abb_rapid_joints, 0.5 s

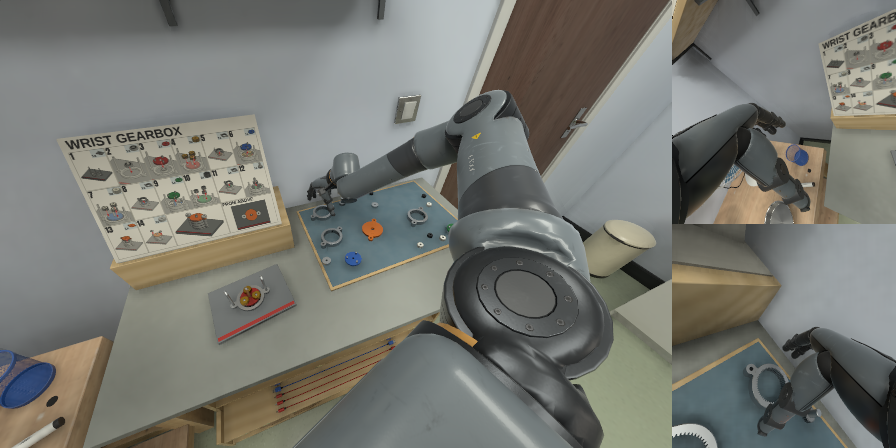R joints 85 78 -121 91 59 -15 60, 650 -411 59, 1 -1 -100, 100 4 1, 96, tips 17 -13 122, 29 106 123, 6 107 125, -13 40 67. L joints 90 87 -49 111 -96 102 -115, 480 217 432, 0 0 -100, -92 -40 0, 96, tips 17 13 122, 29 -106 123, 6 -107 125, -18 -107 121. Torso joints 724. Base. Head -38 45. Camera 115 -51 602, 55 -44 -71, -62 -78 0
T_ROB_R: MoveAbsJ [84.6,78.3,-121.0,91.2,58.6,-15.1,59.6], vmax, fine, tool0;
T_ROB_R: g_MoveTo 96.0;
T_ROB_R: Set_thumb [17.1,-13.0,121.8];
T_ROB_R: Set_index [29.1,106.0,123.1];
T_ROB_R: Set_middle [5.6,106.7,124.9];
T_ROB_R: Set_ring [-13.1,40.5,66.7];
T_ROB_L: MoveAbsJ [90.1,87.5,-48.7,111.4,-96.2,102.3,-114.8], vmax, fine, tool0;
T_ROB_L: g_MoveTo 96.0;
T_ROB_L: Set_thumb [16.9,12.6,122.0];
T_ROB_L: Set_index [29.1,-106.0,123.5];
T_ROB_L: Set_middle [5.6,-106.9,124.6];
T_ROB_L: Set_ring [-18.0,-107.0,121.0];
Set_torso [724.4];
Set_base [0.0,0.0,0.0];
Set_head [-38.4,45.0];

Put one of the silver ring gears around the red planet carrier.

T_ROB_R: MoveAbsJ [80.4,77.1,-118.5,89.2,54.2,-14.2,62.8], vmax, fine, tool0;
T_ROB_R: Set_thumb [17.1,-10.0,122.8];
T_ROB_R: Set_index [28.6,101.0,124.6];
T_ROB_R: Set_middle [5.6,103.7,124.4];
T_ROB_R: Set_ring [-13.2,40.5,66.7];
T_ROB_L: MoveAbsJ [90.1,87.3,-48.8,111.3,-96.3,102.4,-114.8], vmax, fine, tool0;
